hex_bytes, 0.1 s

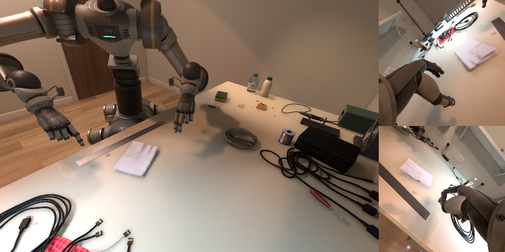R -355 378 435, 11 99 -8, 83 -14 -54, 0, tips 27 66 80, 24 92 102, 5 34 54, -8 32 49, -18 31 46. L -7 364 542, -2 100 -9, 17 9 98, 61, tips 12 -3 105, 20 -76 105, 5 -76 105, -8 -34 55, -18 -33 50. Camera 1202, 4 56 83, 100 -7 0

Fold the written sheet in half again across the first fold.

8017F87FE800800800FFF8008008008008008008008008008008008008008008007FB8057F980080080030E800800800800800800800800800800800800800800800
